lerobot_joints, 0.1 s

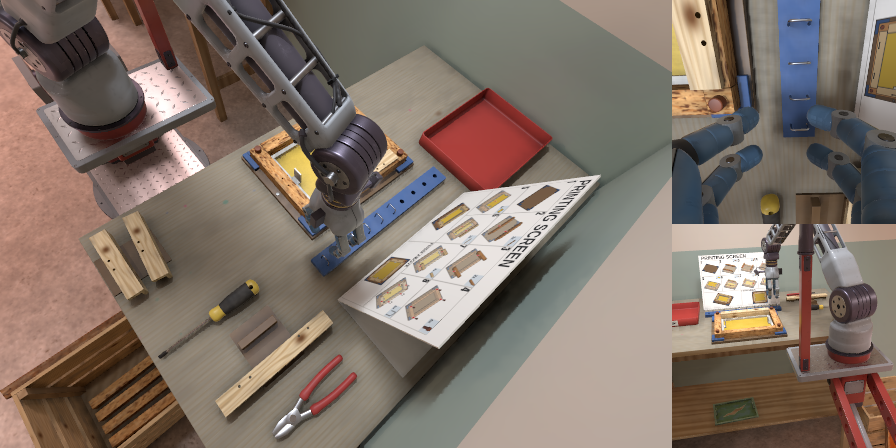R joints -18 38 91 1 52 19, 870 192 916, -1 0 -100, 100 -1 -1, 38, tips 18 -27 146, 18 27 146, -18 27 147, -18 -27 146. Torso joints 380. Base. Camera 1036 -15 1505, -27 35 -90, 65 75 10
{"j1.pos": -18.3, "j2.pos": 37.7, "j3.pos": 90.9, "j4.pos": 0.5, "j5.pos": 51.7, "j6.pos": 18.5, "grip.pos": 30, "thumb_x.pos": 18.3, "thumb_y.pos": -27.3, "thumb_z.pos": 146.0, "index_x.pos": 18.4, "index_y.pos": 26.8, "index_z.pos": 146.5, "middle_x.pos": -18.4, "middle_y.pos": 27.4, "middle_z.pos": 146.5, "ring_x.pos": -18.4, "ring_y.pos": -27.3, "ring_z.pos": 146.1, "t1.pos": 380.0, "forward.pos": 0.0, "left.pos": 0.0, "turn_left.pos": 0.0}

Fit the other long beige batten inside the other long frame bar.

{"j1.pos": -14.0, "j2.pos": 39.0, "j3.pos": 88.5, "j4.pos": 0.2, "j5.pos": 52.7, "j6.pos": 14.5, "grip.pos": 30, "thumb_x.pos": 18.3, "thumb_y.pos": -26.7, "thumb_z.pos": 145.9, "index_x.pos": 18.4, "index_y.pos": 27.0, "index_z.pos": 146.4, "middle_x.pos": -18.4, "middle_y.pos": 27.6, "middle_z.pos": 146.5, "ring_x.pos": -18.4, "ring_y.pos": -27.4, "ring_z.pos": 146.0, "t1.pos": 380.0, "forward.pos": -0.1, "left.pos": 0.0, "turn_left.pos": 0.0}
